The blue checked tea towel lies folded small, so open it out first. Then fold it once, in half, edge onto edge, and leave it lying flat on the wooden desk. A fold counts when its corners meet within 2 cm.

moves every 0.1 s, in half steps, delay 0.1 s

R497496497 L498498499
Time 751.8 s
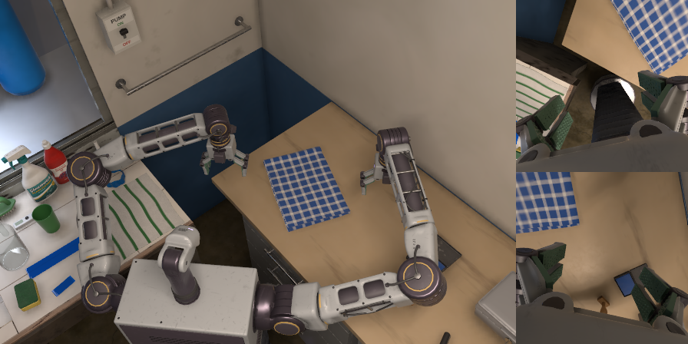C551 R572837493500600500599500488112e576796393 L448833516500600500599500488112e352790486

E490504
E465514
E435526
L497496497 E414535
E414535
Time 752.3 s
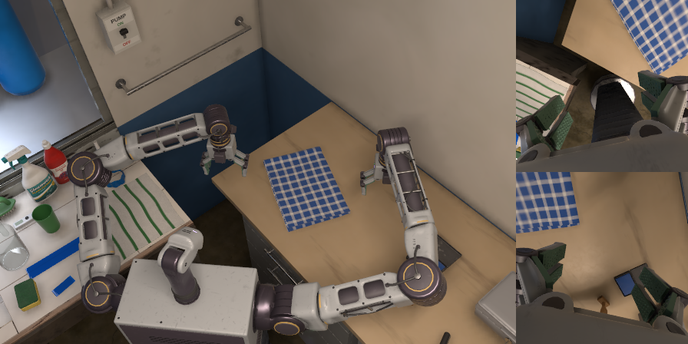C551 R572837493500600500599500488112e576796393 L448833516500600500599500488112e353790486

E436526
hold
hold
hold
hold
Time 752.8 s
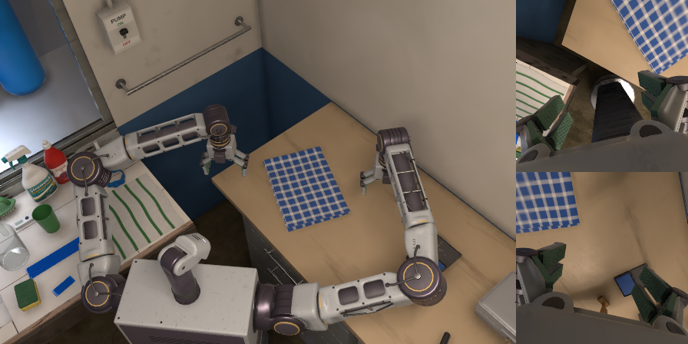C551 R572837493500600500599500488112e576796393 L448833516500600500599500488112e352790486

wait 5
R499498496500502500500
R502500493500504500500
R502500493500504500500
R504500492501506502500
R504500492501508502500
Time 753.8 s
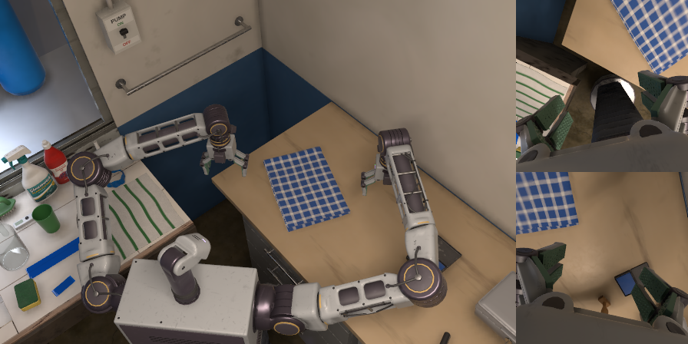C551 R573837492499600500599501484112e576798392 L448833516500600500599500488112e353790486

R505502491501508502500e499498496
R504502489501508502500
R506504488500510503500
R507506487500512503500
R507506487500514503500e502506493
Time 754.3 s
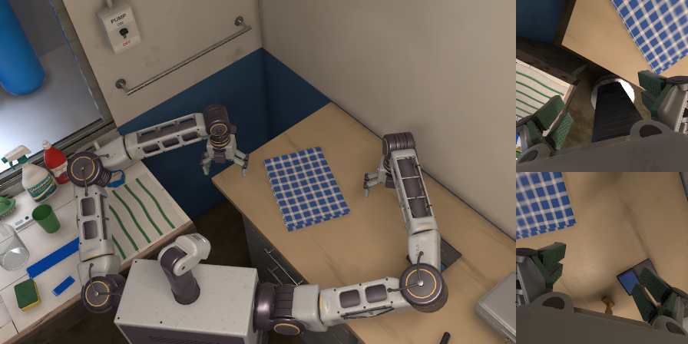C551 R575839490497600501597503476112e577801389 L448833516500600500599500488112e352790486

R506508488500514503500e501504494
R504508489500514503500e502508493
R504510486500514503500e503512495
R504512486500514503500e504512492
R503514487501516504500e505518493
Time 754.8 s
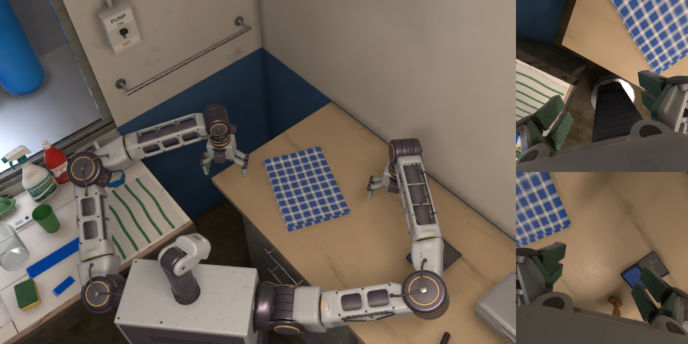C551 R577843487493600502592507462112e579805386 L448833516500600500599500488112e352790486

R501514489499516506500e503514495
R498516488499516506500
R497516490499518506500
R495518491499518506500
R494520492498516507500e506526501
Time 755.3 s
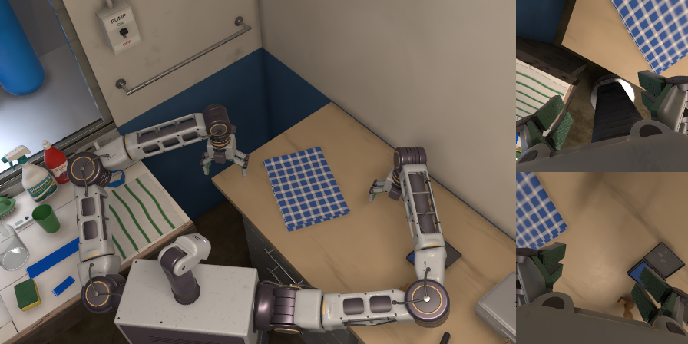C551 R577848485488599503585511448112e580811384 L448833516500600500599500488112e352790486

R489520493498516507500e506528501
R488520494497516505500e505530503
R485520497497516505500e506534508
R482522499498516507500e506536508
R480518503498516507500e506536513
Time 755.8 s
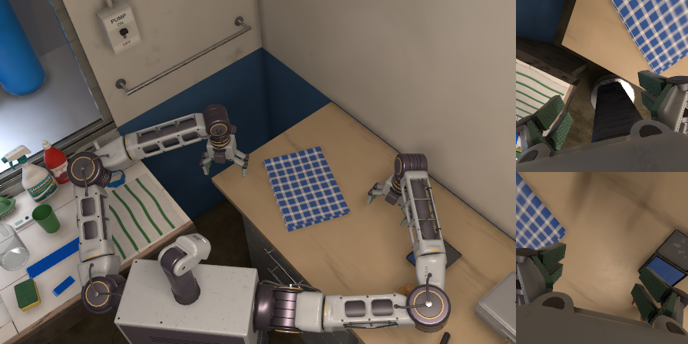C551 R574855485482598503574516434112e581818384 L448833516500600500599500488112e352790486

R477518503497514505500e507542518
R474520506497514505500e505542516
R472518510498514507500e505538519
R469516509497512505500
R466512512498512504500
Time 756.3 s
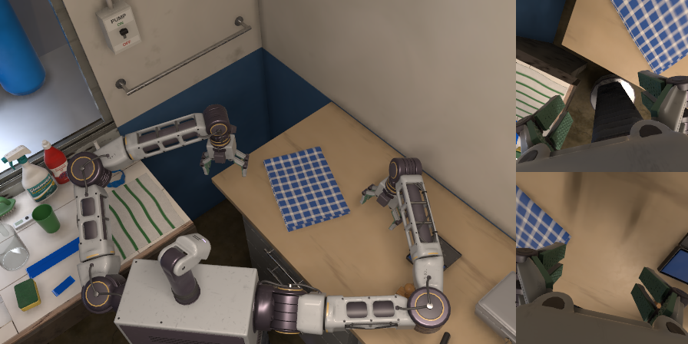C551 R569860488477597503564517425112e582826388 L448833516500600500599500488112e352790486

R463514514495512504500e503534526
R463512514495512504500
R461508516497510503500e502532532
R459508515497510503500e501526533
R454502519497510503500e500520536
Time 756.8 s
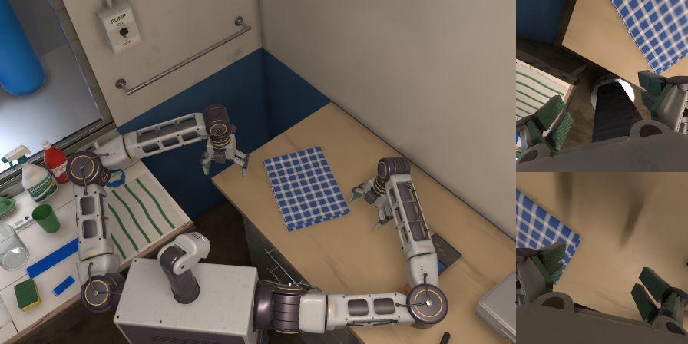C551 R559865492474597502555516418112e582833394 L448833516500600500599500488112e352790486

R451502522496510501500e499516540
R449502520494510499500e497516541
R454498516496508498500e498508535
R457498517496508498500e496508534
R457496517499508498500e494508538
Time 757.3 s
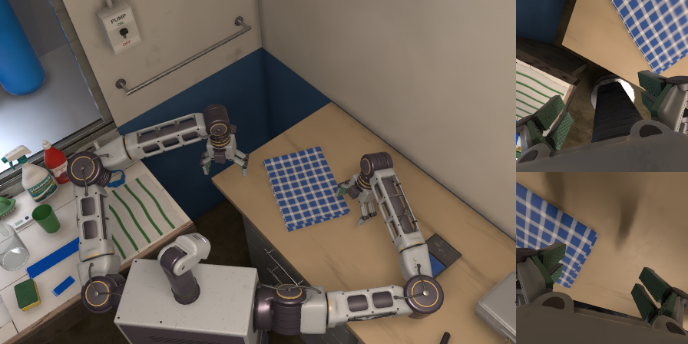C551 R547866498475597499547512413112e581835403 L448833516500600500599500488112e353790486

R457496514497508497500e495504535
R457496514497506497500e493502539
R459492513497506497500e493500536
R460492511498506494500e494496533
R462492510499506493500e492494538
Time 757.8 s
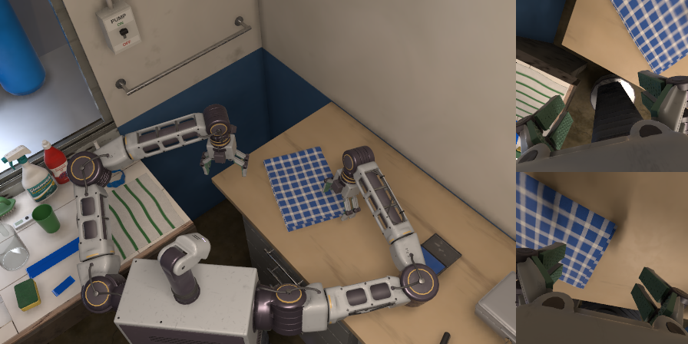C551 R536865502478597498542508409112e580835412 L448833516500600500599500488112e353790486

R463490512499506493500e492492535
R465490510498506494500e492492532
R467488506499506496500e493486529
R468490505499506493500e493488526
R471490505501506492500e491492528
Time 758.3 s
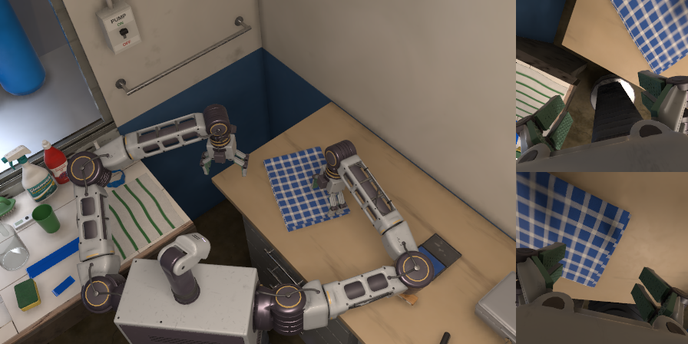C551 R527863505484599498536504407112e578832419 L448833516500600500599500488112e353790486

R472488507499506493500e493488526
R475490504499506493500e493488526
R477490503502506493500e490490523
R480490503502504493500e492486519 Le506500501
R481490502501504494500e492486519
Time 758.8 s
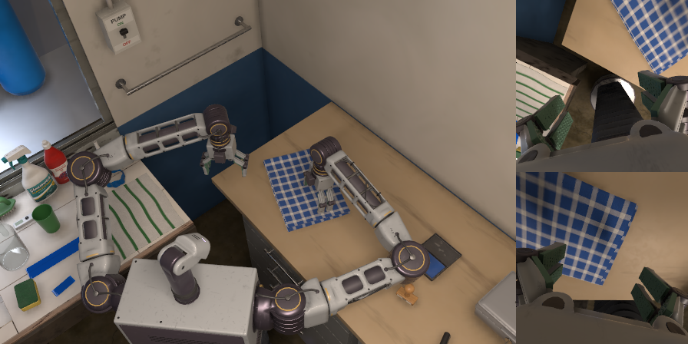C551 R520861507491600499531501405112e576828425 L448833516500600500599500488112e353789486

R483490501501504494500e491488520
R483490501501504494500e493486516
R486492501501504494500e493490516
R487492500501504494500e493494516
R490492500502504496500e493490513
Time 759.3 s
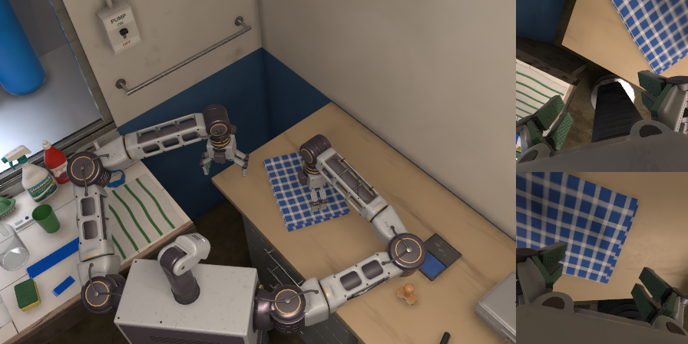C551 R516860508496600499527500404112e574825428 L448833516500600500599500488112e353789486

R492494499502502496500e495490509
R492494499500502497500e496494508
R492494499500502497500e496494508
hold
hold
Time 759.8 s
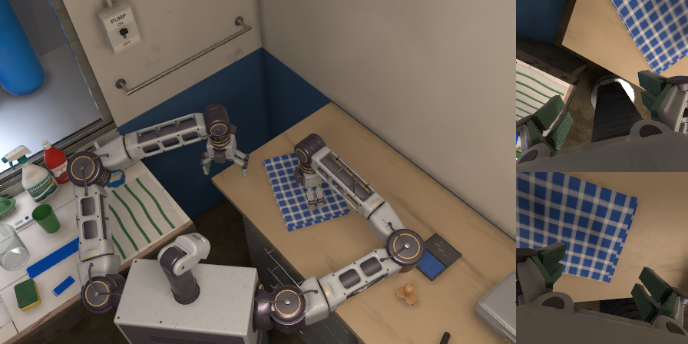C551 R515859508499600500525500403112e574823429 L448833516500600500599500488112e353789486

hold
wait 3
R495494497
hold
R496494498
hold
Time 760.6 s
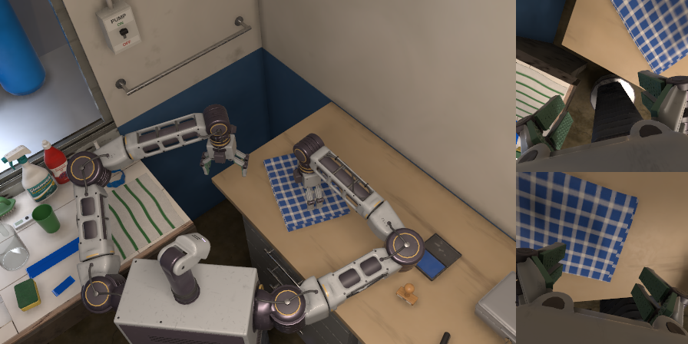C551 R514859508499600500525500403112e574823430 L448833516500600500599500488112e353789486

hold
R497512500502500499495 L469496494500504500494
R498528501502500499487 L437494489500508500485
R498540504 L412492483502510499500
R497546505499500498491 L401492482500510500483
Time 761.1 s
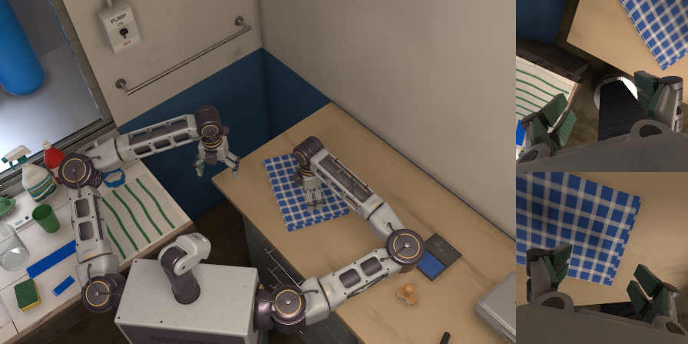C551 R514864509500600500525500403099e574824429 L437832514500600500599500483097e341791484

R498550504 L395492482500512500500
R499550506500500500490 L395494482500512500488e414518467
R501550507 L394492480498512501500e416518460
R499548506502498499495 L400492481498512501494e425524461
R500538503 L421494484498508501500e444522468
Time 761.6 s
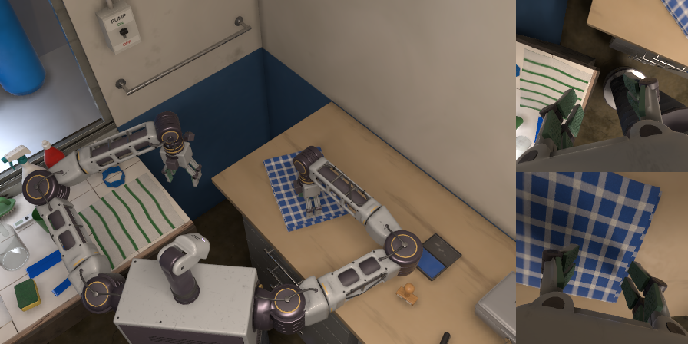C551 R515879511501600500526500403078e574829430 L408831510501600501596500472074e317797474

R500524503 L446494490498506501500e464514478
R501510502 L472496494
hold
R500498497
hold
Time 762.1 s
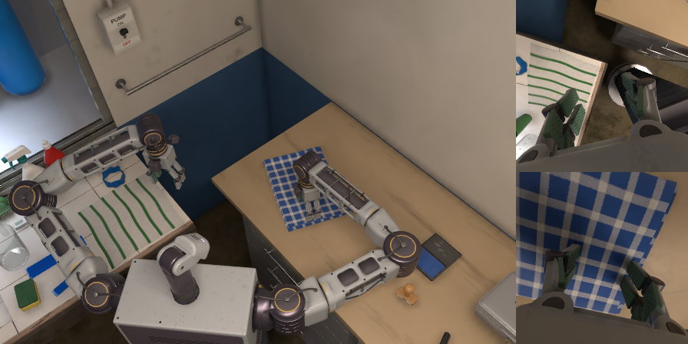C551 R515883512501600500526500403078e574830430 L401831508500600500595500469074e311799470

hold
hold
L497496497
L499494496
hold
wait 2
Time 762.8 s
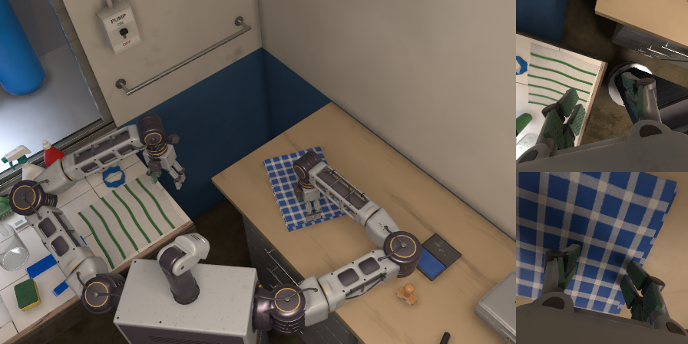C551 R515883512501600500526500403078e574830430 L401830508500600500595500469074e311798470

hold
R500498497
R500500497
R499502498
R499502498
R500496497
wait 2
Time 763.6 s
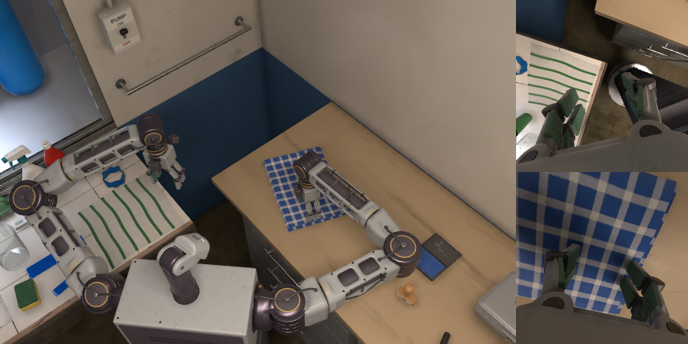C551 R515883512501600500526500403078e574830430 L401830508500600500595500469074e311798470

R499498498
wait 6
R499500498
hold
R500496497500500500490
hold
R499496498501500502483
R499496498
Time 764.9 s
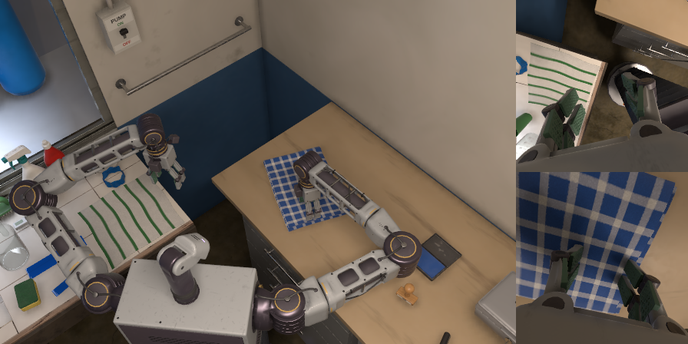C551 R515883512500600500526500403062e574830430 L401830508500600500595500469074e311798470

R500498500500500500490
R500496500
R499498498502500499490
R499498498
hold
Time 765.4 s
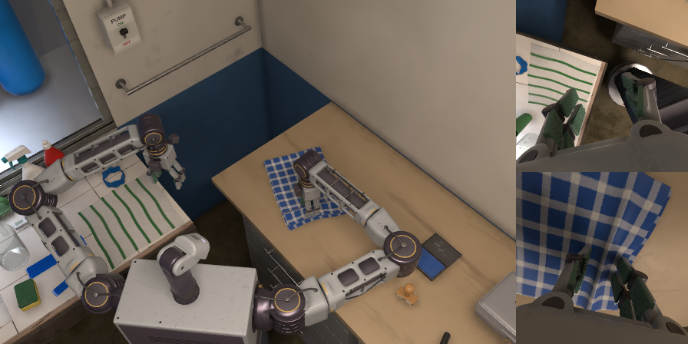C551 R515882512501600499526499403045e574830430 L401830508500600500595500469074e311798470

R499498498
R499498498501500502490
hold
R498498501
hold
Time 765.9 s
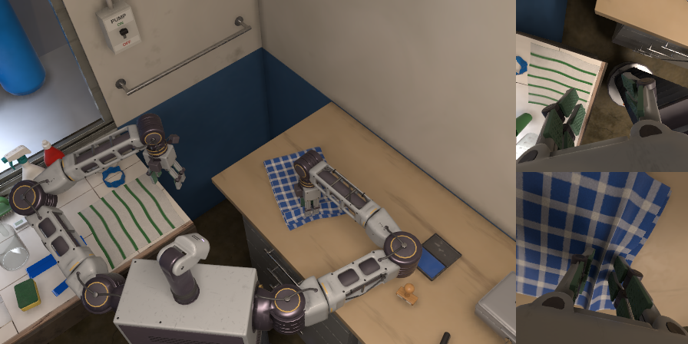C551 R515882512500600500526500403035e574830430 L401830508500600500595500469074e311798470

R499498498502500499492
hold
hold
hold
R499498498500500500490
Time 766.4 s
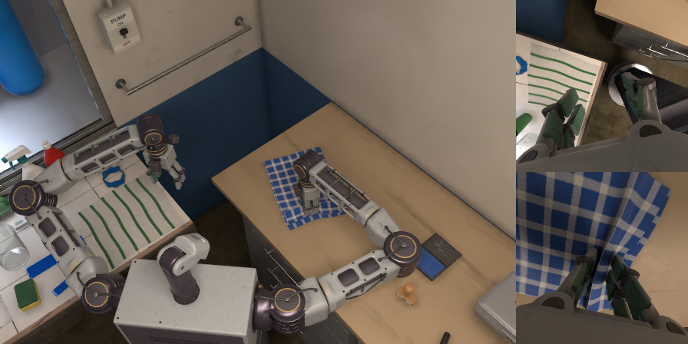C551 R515882512501600500526500403027e574830430 L401830508500600500595500469074e311798470

R499498498500500500490
R499498498500500500490
R499498498500500500505
R499498498500500500506
hold
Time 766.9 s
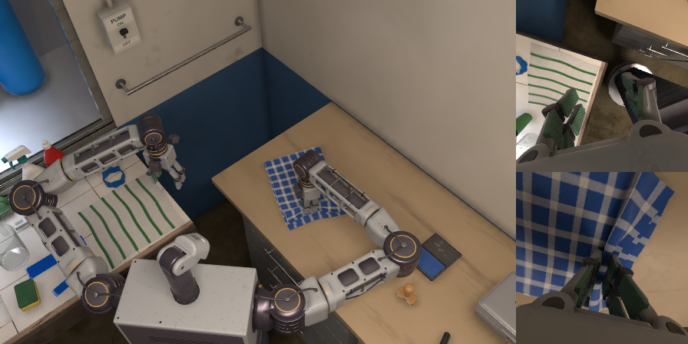C551 R515882512501600500526500403019e574830431 L401830508500600500595500469074e311798470

hold
hold
hold
hold
R500500497
hold
R499498498
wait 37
R499498498500500500491
R499498498500500500491
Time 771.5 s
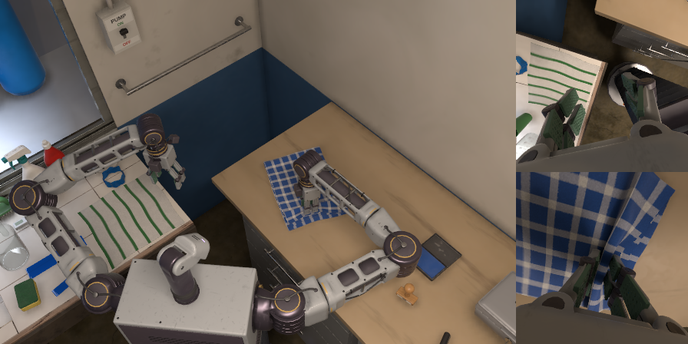C551 R515882512501600500526499403018e574830431 L401830508500600500595500469074e311798470

R500498497501500502491
R500498497501500502493
R499498498502500499493
R499498498502500499494
R499498498500500500494
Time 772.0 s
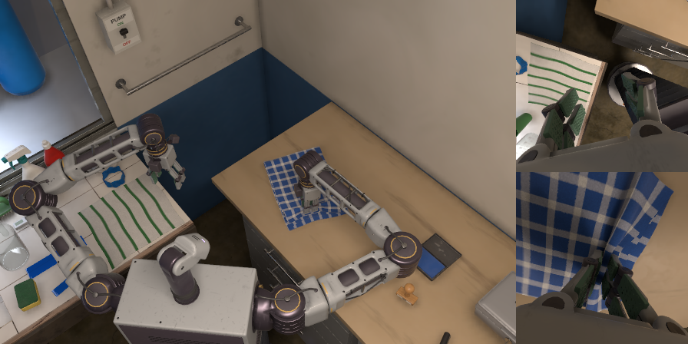C551 R515882512501600500526500403012e574830430 L401830508500600500595500469074e311798470

R499498498500500500494
hold
hold
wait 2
R494470505
R488440514
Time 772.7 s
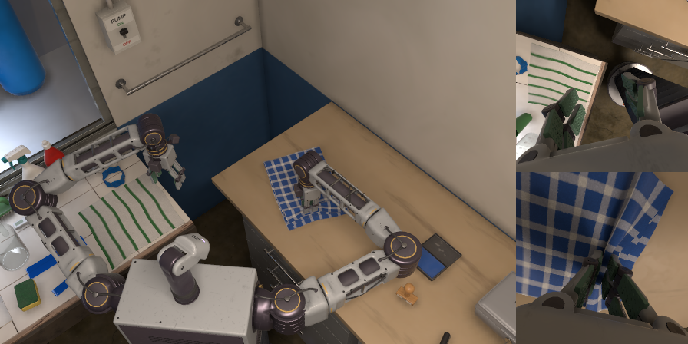C551 R514880512500600500526500403011e573829431 L401830508500600500595500469074e311798470

R480420523
R471410531500496500500
R466408538503492500500
R460412543506488501500e463466553
R458416547508484501500e462462549
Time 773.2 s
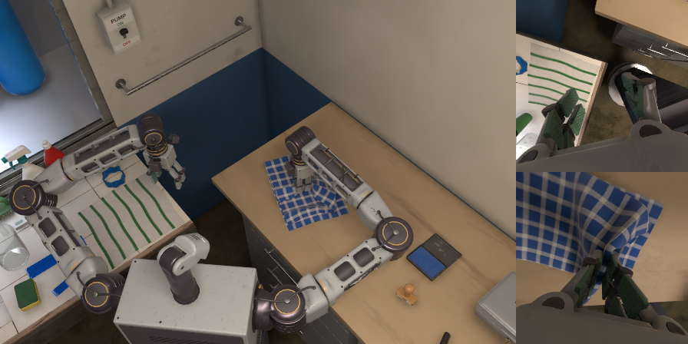C551 R507857522500600502531502405011e566822443 L401830508500600500595500469074e311798470

R455418549511482501500
R453424550514480502500
R450426553514478502500
R447428555514478502500
R446430557515480503500
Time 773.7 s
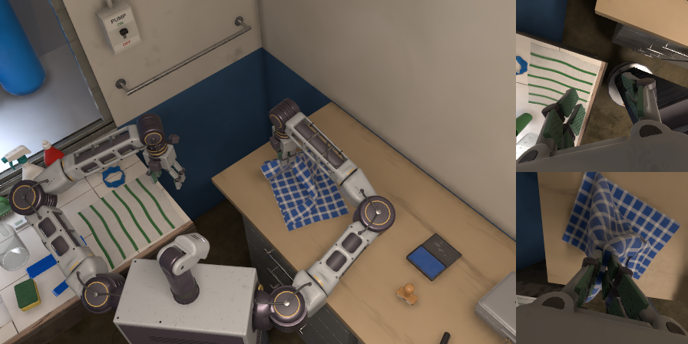C551 R493836537497599512549512414011e554813455 L401830508500600500595500469074e311798470

R443436556518482503500
R442438559519484505500e443470538
R441440560519488505500e441470535
R438442563519490505500e437476533
R435448563521494506500e437480530
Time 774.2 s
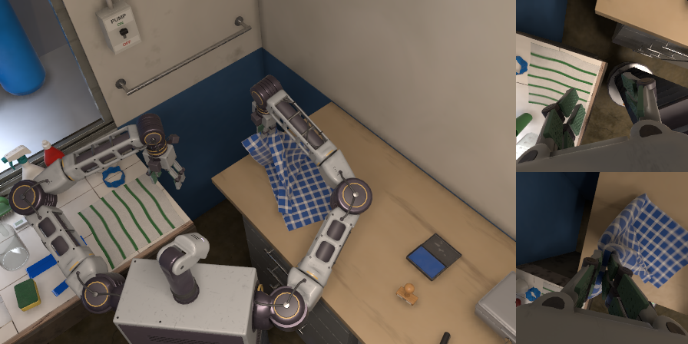C551 R477820554490596526560527424011e538806465 L401830508500600500595500469074e311798470

R433452564523498510500e440480525
R431456564526500510500e442488524
R428458561529502510500e444494522
R425462560530502512500e447496520
R425464560530500515500e448498519
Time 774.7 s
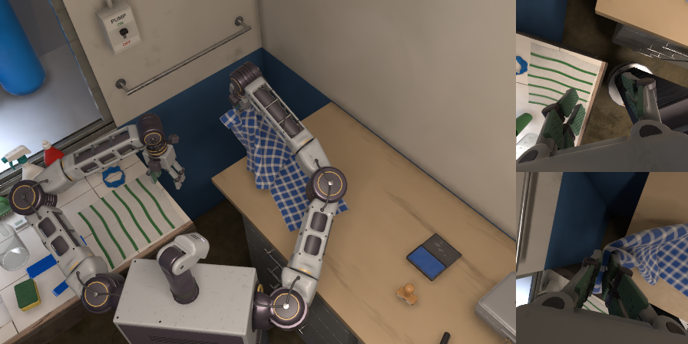C551 R457808572482586547557548433011e522801471 L401830508500600500595500469074e311798470

R424464559530500515500e447498514
R423464557533500515500
R421466558534500514500
R421468558534500514500
R420468557534500516500
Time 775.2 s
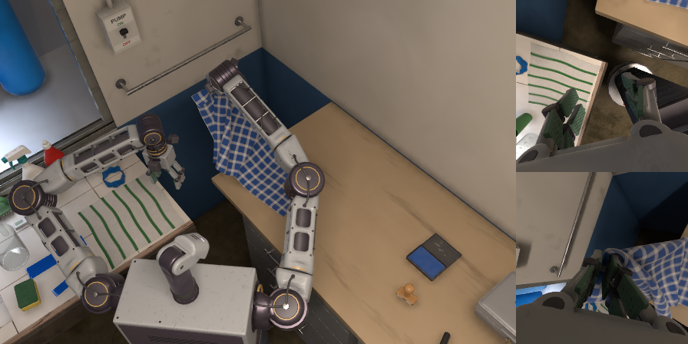C551 R432799591471565570548573452011e506801475 L401830508500600500595500469074e311798470

R421468556534500516500
R421468556535500515500
R425468553533500515500
R441474542527500511500
R463480527519500508500
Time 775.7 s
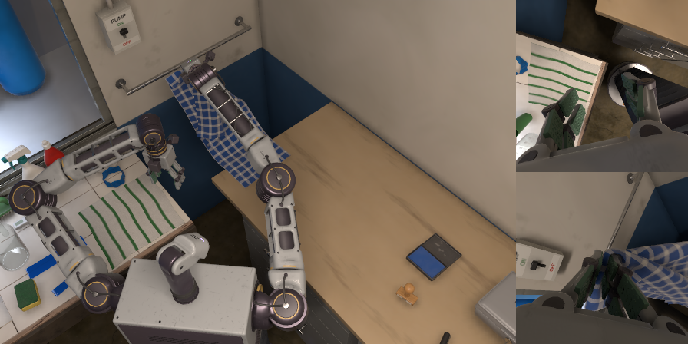C551 R413792604464542583540588472011e485803476 L400830508500600500595500469074e311798470

R486488511512500506500
R500494500505500503500
hold
hold
hold
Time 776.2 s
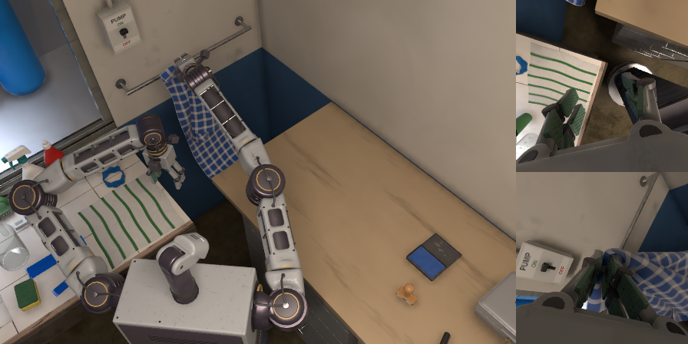C551 R411791606463537585537590477011e481804476 L401830508500600500595500469074e312798470

hold
R504498492
R507498489
hold
R505496493
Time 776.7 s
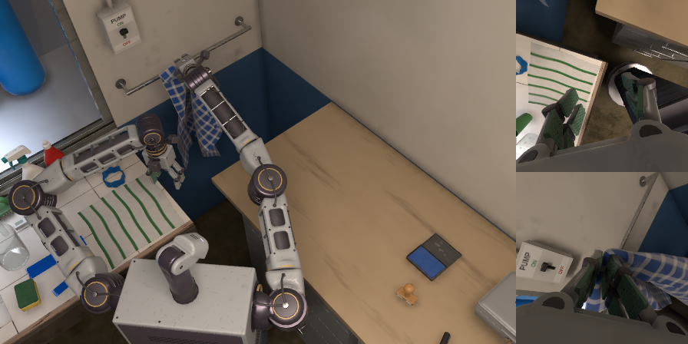C551 R411791606463537585537590477011e483804476 L401830508500600500595500469074e311798470

hold
hold
hold
hold
hold
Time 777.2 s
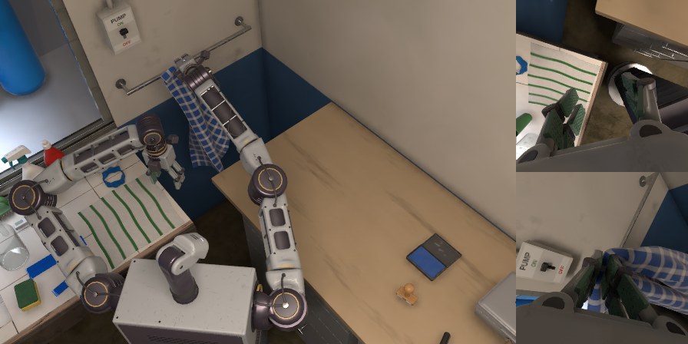C551 R411791606463537585537590477011e483804476 L401830508500600500595500469074e311798470

hold
hold
hold
hold
hold
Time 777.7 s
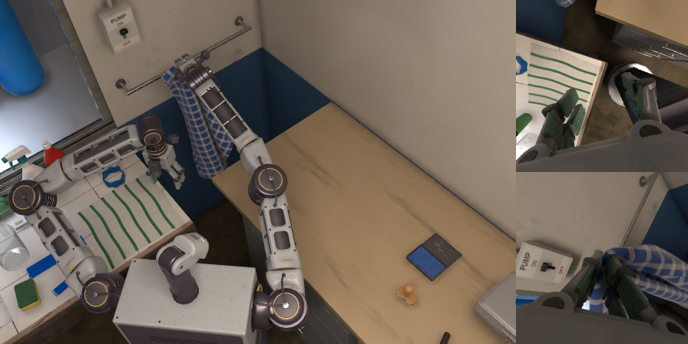C551 R411791606463537585537590477011e483804476 L401830508500600500595500469074e311798470

hold
hold
hold
hold
hold
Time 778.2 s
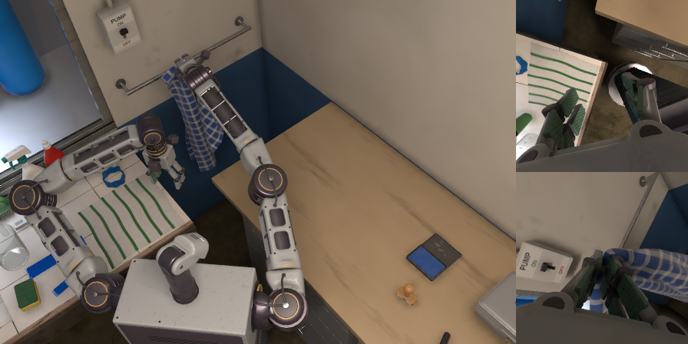C551 R411791606463537585537590477011e483804476 L401830508500600500595500469074e311798470

hold
hold
hold
hold
hold
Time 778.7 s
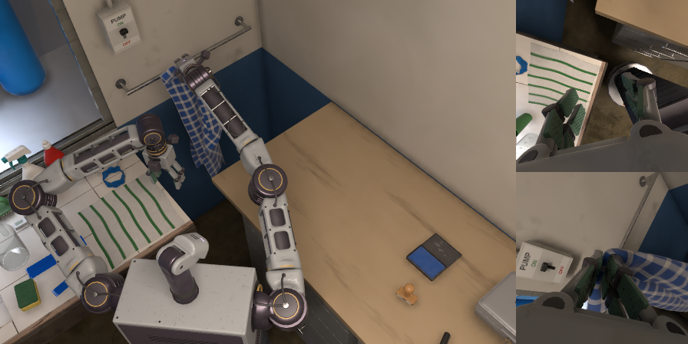C551 R411791606463537585537590477011e483804476 L401830508500600500595500469074e311798470

hold
hold
hold
hold
hold
